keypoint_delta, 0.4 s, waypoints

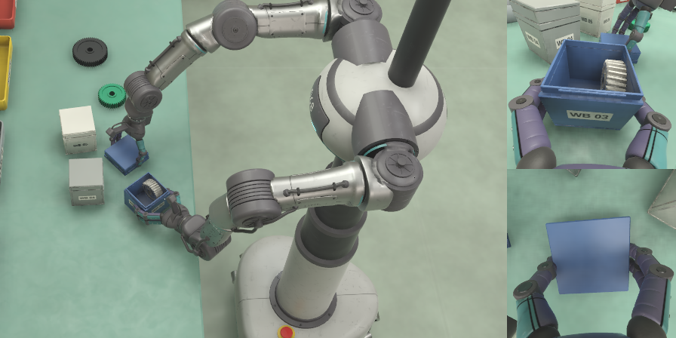R -105 1396 969, -18 97 -19, -72 1 69, 59, tips 0 -36 97, 8 35 97, -8 35 97. L -46 1383 844, -69 31 65, 69 0 73, 60, tips 0 36 96, 8 -36 97, -8 -36 97. Camera 1415, 10 82 56, 99 -12 0

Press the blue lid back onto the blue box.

R501493497489500511511500491t500537489i500469493m500469493 L500500500490500490510500511t500463491i500531494m500531494
